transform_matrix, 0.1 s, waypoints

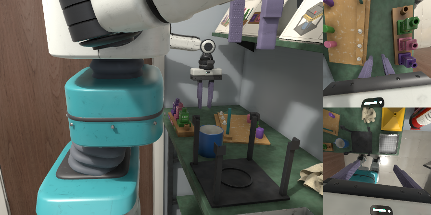R 277 -126 401, 0 0 -100, 0 -100 0, 128. L 361 515 70, 0 -5 -100, -100 -10 0, 33. Base. Camera 101 -575 427, 6 95 -32, 100 -6 1
right matrix: 1.000 0.000 0.001 0.277 0.000 -1.000 0.000 -0.126 0.001 0.000 -1.000 0.401; gripper: 0.128
left matrix: 0.098 -0.995 0.001 0.361 -0.994 -0.098 -0.054 0.515 0.054 0.004 -0.999 0.070; gripper: 0.033
base: 0.000 0.000 0.000

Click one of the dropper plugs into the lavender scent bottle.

right matrix: 1.000 0.000 0.000 0.278 0.000 -1.000 0.000 -0.126 0.000 0.000 -1.000 0.400
left matrix: 0.097 -0.995 0.005 0.404 -0.995 -0.097 -0.023 0.525 0.023 -0.003 -1.000 0.053; gripper: 0.030
